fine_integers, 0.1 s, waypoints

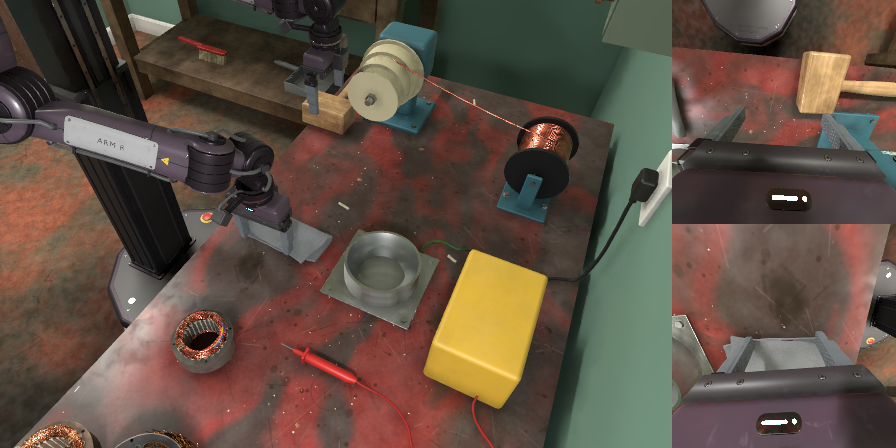R 433 -129 28, 3 0 -100, -100 0 -3, 89. L 388 215 135, 0 0 -100, 0 100 0, 110. Camera 830 -595 762, -30 58 -76, 89 46 -1
43340,-12906,2831,-22021,22087,-385,8882,38804,21526,13512,-4,-31393,8,11000

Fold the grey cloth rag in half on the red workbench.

43079,-12807,2433,-22017,22088,-380,8882,38802,21570,13557,2,-31403,9,11000
